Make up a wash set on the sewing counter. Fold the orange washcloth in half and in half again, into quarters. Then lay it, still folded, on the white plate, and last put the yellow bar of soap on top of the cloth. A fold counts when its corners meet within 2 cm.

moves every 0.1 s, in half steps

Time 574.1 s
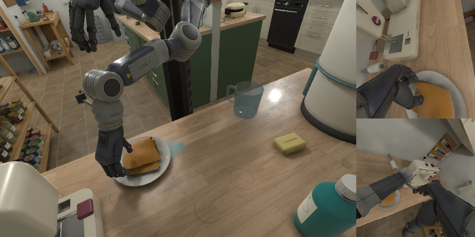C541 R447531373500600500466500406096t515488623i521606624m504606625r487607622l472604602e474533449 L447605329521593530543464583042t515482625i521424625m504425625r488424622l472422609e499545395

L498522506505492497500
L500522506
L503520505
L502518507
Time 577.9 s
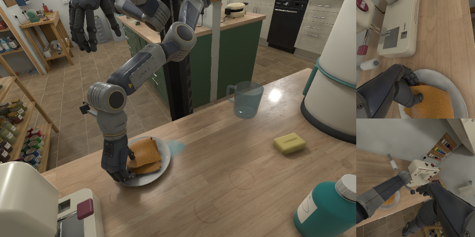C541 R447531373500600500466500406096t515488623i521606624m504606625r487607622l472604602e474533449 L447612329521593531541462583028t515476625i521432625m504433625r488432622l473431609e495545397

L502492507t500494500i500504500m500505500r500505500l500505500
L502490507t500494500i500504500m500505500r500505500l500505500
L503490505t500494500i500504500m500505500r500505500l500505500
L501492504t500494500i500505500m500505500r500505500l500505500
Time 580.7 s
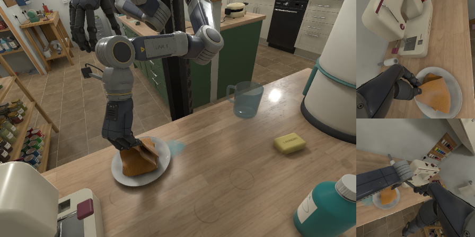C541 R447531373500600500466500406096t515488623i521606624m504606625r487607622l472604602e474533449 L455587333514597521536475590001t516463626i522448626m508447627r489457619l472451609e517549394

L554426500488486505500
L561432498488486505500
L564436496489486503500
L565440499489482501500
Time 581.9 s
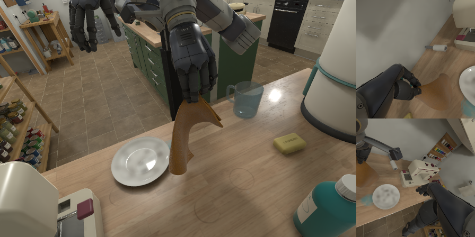C541 R447531373500600500466500406096t515488623i521606624m504606625r487607622l472604602e474533449 L502554331512599500486502599001t515463626i522448626m509446628r489458619l472451609e545544398

L577484509493464489500e526496510
L574492510493464489500e524496509
L571496513495466490500
L567502514497468491500
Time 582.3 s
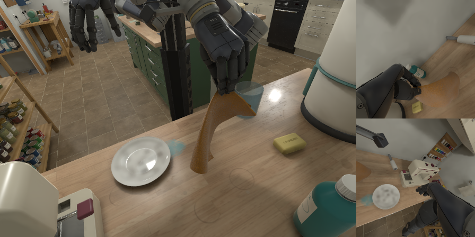C541 R447531373500600500466500406096t515488623i521606624m504606625r487607622l472604602e474533449 L519552332519598498460509591001t514463626i522448626m509446628r489458619l472451609e551544400

L559506513497470491500
L547506512496476493500
L533502508497482495500
L517500505499490498500
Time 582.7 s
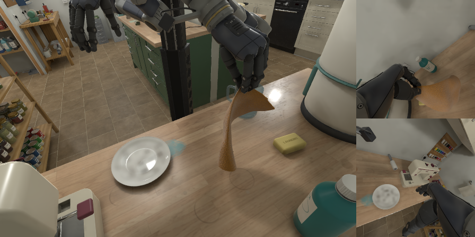C541 R447531373500600500466500406096t515488623i521606624m504606625r487607622l472604602e474533449 L531553334524597500445513582001t514462626i522448626m509446628r489458619l472451609e554545402

L505498504
L499498504501500498500
hold
hold
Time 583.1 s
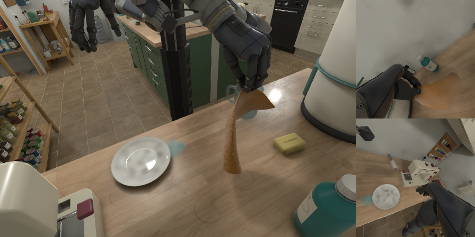C541 R447531373500600500466500406096t515488623i521606624m504606625r487607622l472604602e474533449 L532553334525597501444514581001t514462626i522448626m509446628r489458619l472451609e554545402

hold
hold
hold
hold
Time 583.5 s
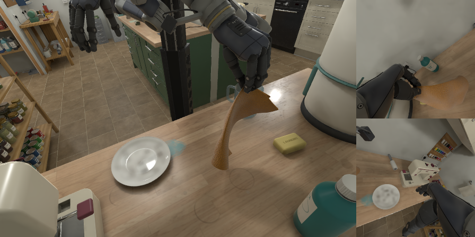C541 R447531373500600500466500406096t515488623i521606624m504606625r487607622l472604602e474533449 L532553334525597501444514581001t514462626i522448626m509446628r489458619l472451609e554545402

hold
hold
hold
hold
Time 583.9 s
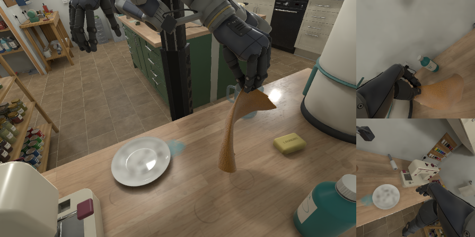C541 R447531373500600500466500406096t515488623i521606624m504606625r487607622l472604602e474533449 L531553334525597501444514581001t514462626i522448626m509446628r489458619l472451609e554545402

hold
hold
hold
hold
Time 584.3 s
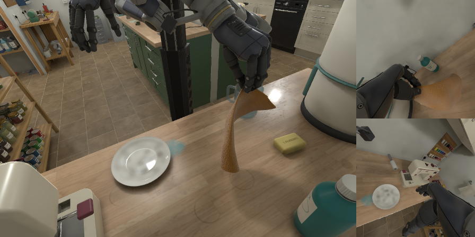C541 R447531373500600500466500406096t515488623i521606624m504606625r487607622l472604602e474533449 L531553334525597501444514581001t514462626i522448626m509446628r489458619l472451609e554545402

hold
hold
hold
hold
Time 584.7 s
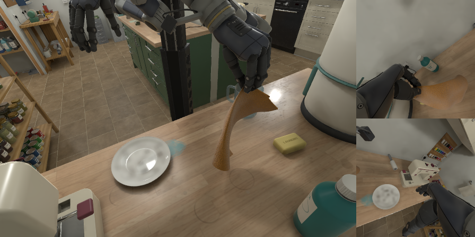C541 R447531373500600500466500406096t515488623i521606624m504606625r487607622l472604602e474533449 L531553334525597501444514581001t514462626i522448626m509446628r489458619l472451609e554545402

hold
hold
hold
hold
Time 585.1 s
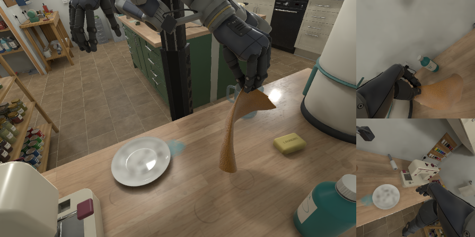C541 R447531373500600500466500406096t515488623i521606624m504606625r487607622l472604602e474533449 L531553334525597501444514581001t514462626i522448626m509446628r489458619l472451609e554545402

hold
hold
L490518514495500496500
L480540523492500493500
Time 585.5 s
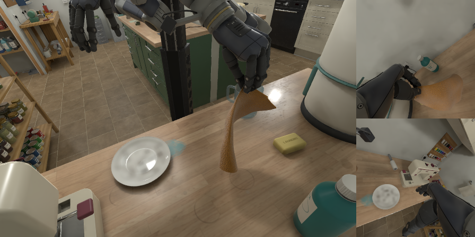C541 R447531373500600500466500406096t515488623i521606624m504606625r487607622l472604602e474533449 L531555335526597499444515581001t514462626i522448626m509446628r489458619l472451609e554546403

L476548532488500492500e504538522
L471546539484500491500e503538524
L467542547482500490500e501542525
L466540550480500490500e499542525
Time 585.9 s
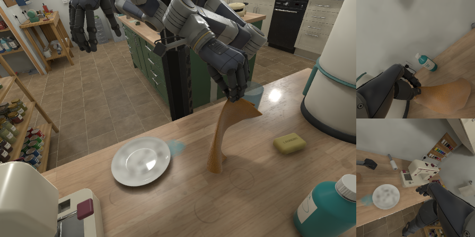C541 R447531373500600500466500406096t515488623i521606624m504606625r487607622l472604602e474533449 L525565342532594488446528579001t514462626i522448626m509446628r489458619l472451609e555555408

L466536550480502492500e499538525
L466536550480502492500e496536526
L467538548481502492500e493532523
L467542547483502493500e491534524
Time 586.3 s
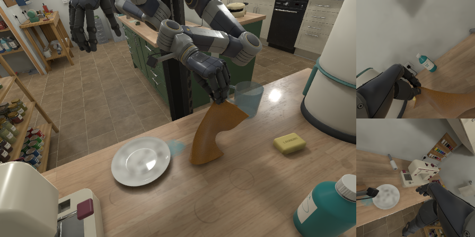C541 R447531373500600500466500406096t515488623i521606624m504606625r487607622l472604602e474533449 L518573352537589473449544574000t514462626i522448626m509445628r489458619l472451609e554563414

L469544547483502493500e484544531
L469542547483502493500e480552540
L469542547483502493500e477550543
L469542547483502493500e479544544
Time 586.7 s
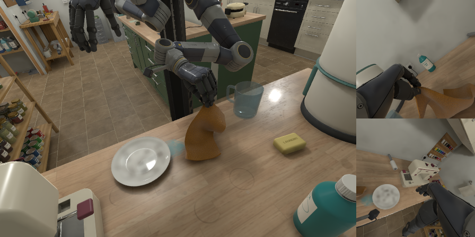C541 R447531373500600500466500406096t515488623i521606624m504606625r487607622l472604602e474533449 L512583361541583461453555569000t514462625i522448626m509445628r489458619l472451609e551574422

L469542547485502493500e479540542
L469542547485504493500e477542547
L470542545485504493500e476542558
L470542545487502496500e475540563
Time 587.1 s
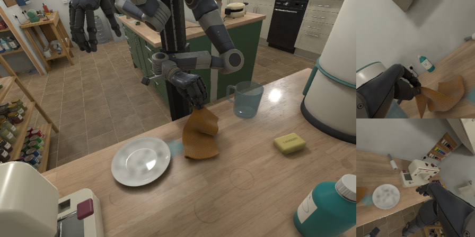C541 R447531373500600500466500406096t515488623i521606624m504606625r487607622l472604602e474533449 L506592371544576451457565563000t514462625i522448626m509445628r489458619l472451609e546583433

L469542547487504496500e475536563
L469542547487504496500e478530560
L470540545489504497500e477524556
L470540545489504497500e477518547
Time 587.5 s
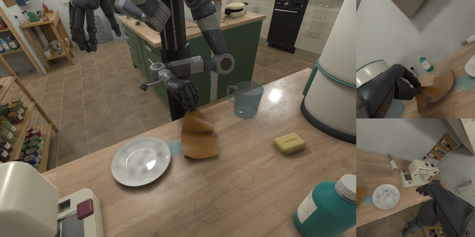C541 R447531373500600500466500406096t515488623i521606624m504606625r487607622l472604602e474533449 L499601380544569443461572557000t514462625i522447626m509445628r489458619l472451609e541589446

L469540547490504497500e478512531
L467536548492502498500i497524488
L467532548494502498500
L466530550
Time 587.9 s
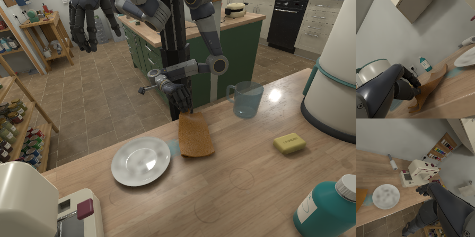C541 R447531373500600500466500406096t515488623i521606624m504606625r487607622l472604602e474533449 L493608389544565438463576553000t514462625i522447626m509445628r489457619l472451609e536592451

L466528550e466514542
L467524548e463514554
L471518541e468508545
L476514532e474504530
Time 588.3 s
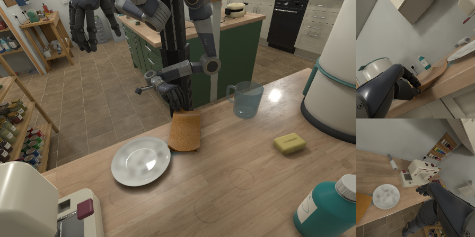C541 R447531373500600500466500406096t515488623i521606624m504606625r487607622l472604602e474533449 L485614400544564437464576553001t514462625i522447626m509445628r489457619l472451609e529594460

L487508517
L494504505500500500500
hold
hold
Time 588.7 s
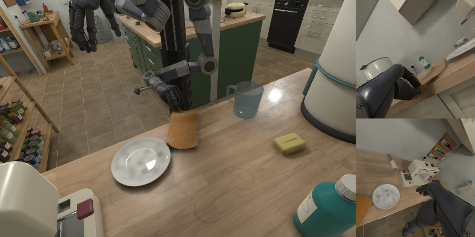C541 R447531373500600500466500406096t515488623i521606624m504606625r487607622l472604602e474533449 L484616401544564437464577553001t514462625i522447626m509445628r489458619l472451609e527594462

hold
hold
L490498499500492500500
L480500492501482502500
L474502488501478502500
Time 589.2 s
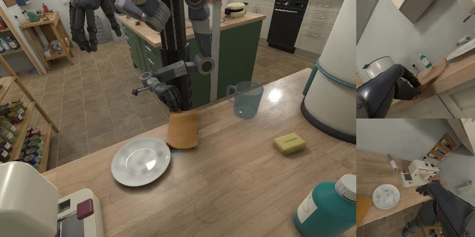C541 R447531373500600500466500406096t515488623i521606624m504606625r487607622l472604602e474533449 L482616401547565440459576551001t514462625i522447626m509445628r489457619l472451609e521595465

L475502486501478502500e418494544
L475502484501480502500e411488544
L477504487503480503500e410482536
L479502485503480503500e412476522
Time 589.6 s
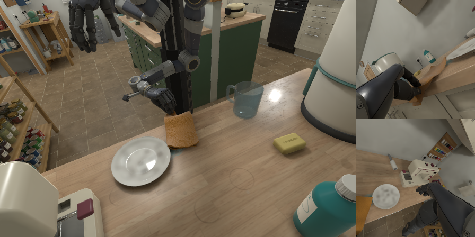C541 R447531373500600500466500406096t515488623i521606624m504606625r487607622l472604602e474533449 L477617397555567450450574545001t513462625i522448626m509445628r489457619l472451609e502592474

L479500485501482502500e419474511
L486500492e451482504
hold
hold
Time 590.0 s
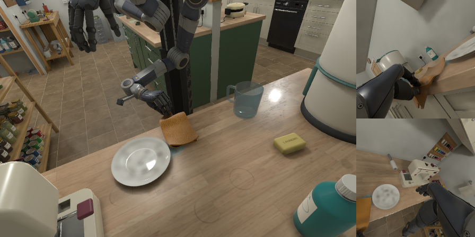C541 R446531373500600500466500406096t515488623i521606624m504606625r487607622l472604602e474533449 L474617395559568456446573541000t513462625i522448626m509445628r489457619l472451609e491589476

hold
hold
hold
L501500498
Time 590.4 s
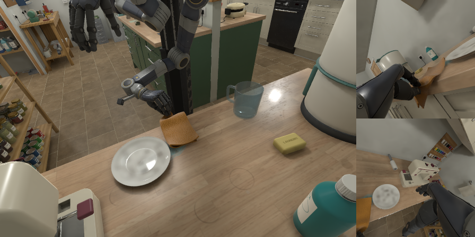C541 R447531373500600500466500406096t515488623i521606624m504606625r487607622l472604602e474533449 L474617396558568455446573541000t513462625i522448626m509445628r489457619l472451609e491589476

L501500498
hold
hold
hold
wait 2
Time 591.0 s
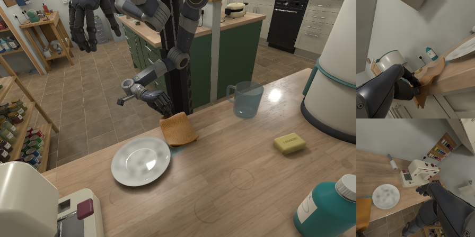C541 R447531373500600500466500406096t515488623i521606624m504606625r487607622l472604602e474533449 L474617395558568455446573541000t513462625i522448626m509445628r489457619l472451609e491589476

Le483492514
Le475486522
Le477484520
Le478484518
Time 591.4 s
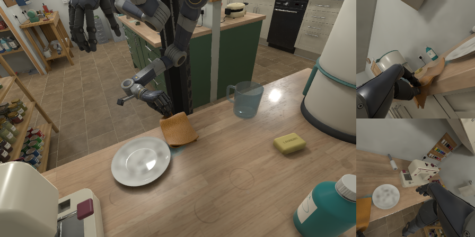C541 R446531373500600500466500406096t515488623i521606624m504606625r487607622l472604602e474533449 L474617395558568455446573541000t513462625i522448626m509445628r489457619l472451609e488586479

L507492504500508500500e502494528
L520480508502522501500e557516534
L529468507502530501500e596530523
L531464501501528502500
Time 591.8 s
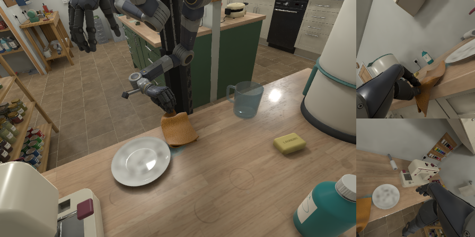C541 R446531373500600500466500406096t515488623i521606624m504606625r487607622l472604602e474533449 L478612395550569447453572551000t513462625i522447626m509445628r489457619l472451609e498589485

L528466498501522502500
L530464492504520501500e577514488
L536454484508518502500e560504503
L545444476510514503500
